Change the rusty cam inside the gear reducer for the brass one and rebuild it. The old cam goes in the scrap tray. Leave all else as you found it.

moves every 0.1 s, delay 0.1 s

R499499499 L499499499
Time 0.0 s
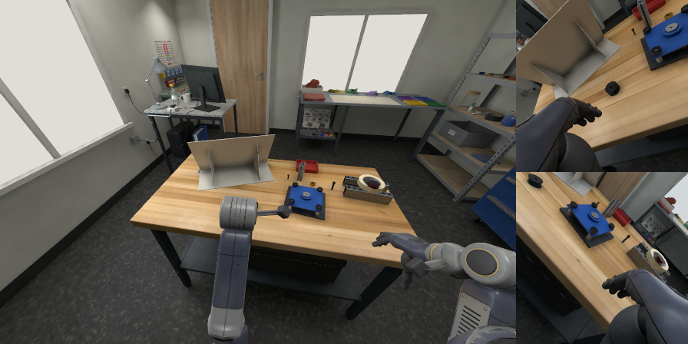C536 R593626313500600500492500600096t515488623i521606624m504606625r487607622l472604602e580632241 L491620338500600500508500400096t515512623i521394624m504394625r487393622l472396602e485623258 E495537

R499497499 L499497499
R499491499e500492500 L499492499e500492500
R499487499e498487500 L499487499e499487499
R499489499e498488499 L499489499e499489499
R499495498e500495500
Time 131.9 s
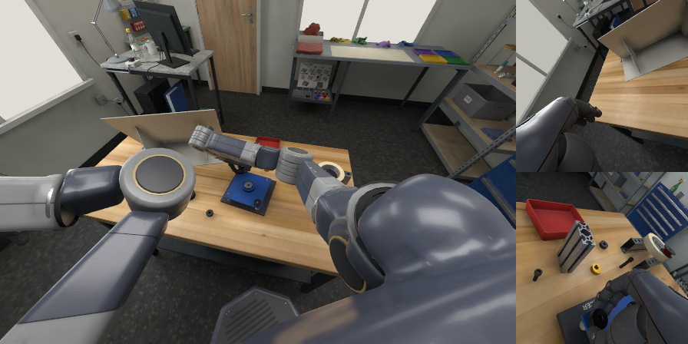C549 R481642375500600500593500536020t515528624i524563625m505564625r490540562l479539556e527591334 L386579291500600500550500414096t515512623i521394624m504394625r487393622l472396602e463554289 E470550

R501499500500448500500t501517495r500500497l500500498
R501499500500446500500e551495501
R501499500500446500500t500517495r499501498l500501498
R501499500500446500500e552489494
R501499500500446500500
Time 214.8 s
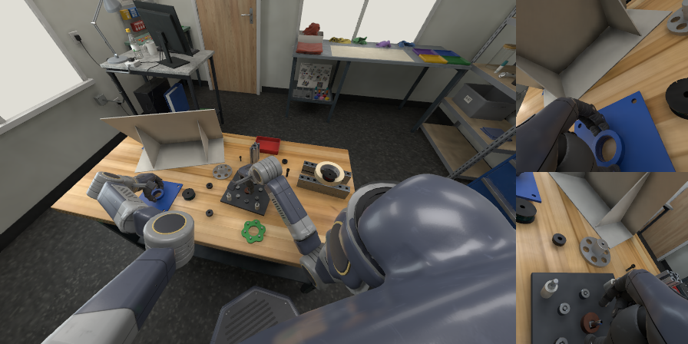C549 R489647356500600500450500586025t515519625i515573626m507543574r490540566l479539560e543633279 L395653352500600500503500400045t515485624i524426625m507425625r490457556l478458551e455591283 E470550

R500512499t500505500i500493500
R500508499t500505500i500493500
Rt500505500i500492500
Rt500501500i500496499
Rt500507498i501490497r500500499l500500499
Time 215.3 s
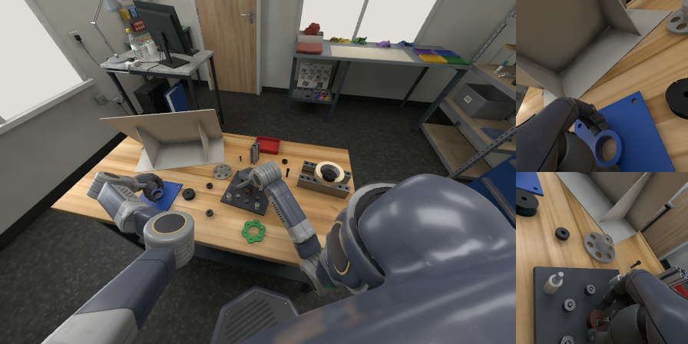C549 R489651356500600500450500586015t515525625i515565627m507543574r490540566l479539560e543633276 L395653352500600500503500400045t515485624i524426625m507425625r490457556l478458551e455591283 E470550

Rt500513497i502485495m500500497r500500497l501500497
Rt501517495i503481493
Rm500500497r500500497l501500497
Ri503482494m500500497r500500497l501500497
R501498499t501515496m500500497
R501492499m500500497r500500497l500500498
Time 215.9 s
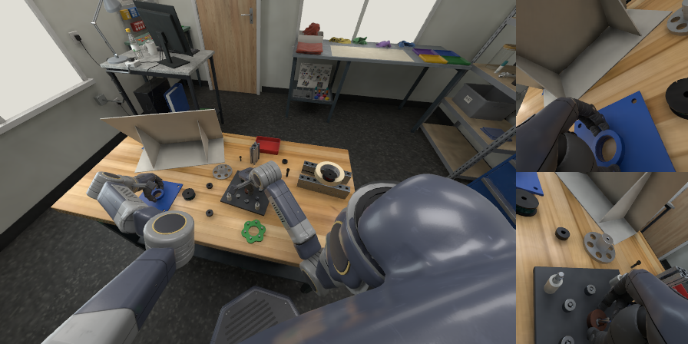C549 R489651356500600500450500586013t515526624i515564626m507544570r490540561l479539555e543633276 L395653352500600500503500400045t515485624i524426625m507425625r490457556l478458551e455591283 E470550

R501484499m500500497l500500498
R501476499m500500497r500501497l500500498
R500469500
R501462505500502500500m500500497l500501499 Lt503473494m499512497
R504458514500504500500
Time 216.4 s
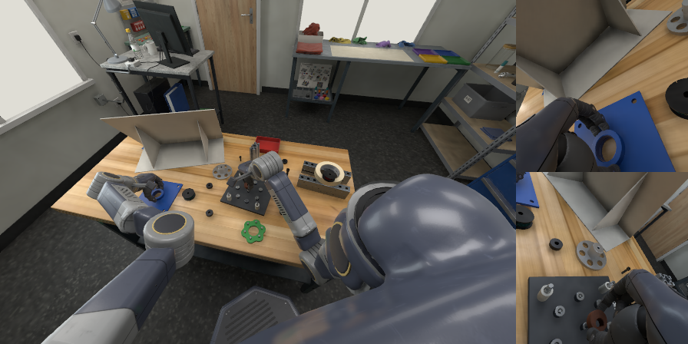C549 R489640356500600500450500587013t515526624i515564626m507544565r490540558l479539553e543632282 L395653352500600500503500400045t515485624i524426625m507425625r490457556l478458551e455591283 E470550

R508461528500505500500m500501498r499501499l500501499
R512468540500505500500
R515477548500505500500
R516485552500505500500r500502499l500501499e505477537
R516491554500505500500
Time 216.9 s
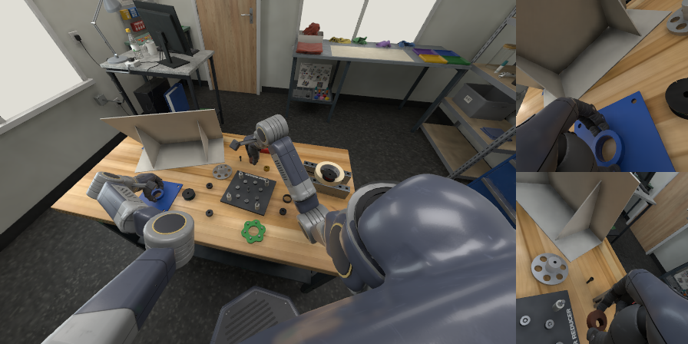C549 R495623377500600500458500591014t515526624i515564626m507545563r490541557l478540552e543623306 L395653352500600500503500400045t516485624i524426625m506425625r490457556l478458551e455591282 E470550

R517495554501505500500
R516498554501505500500
R516499554501506500500
R516499554501505500500
R516501554502505500500
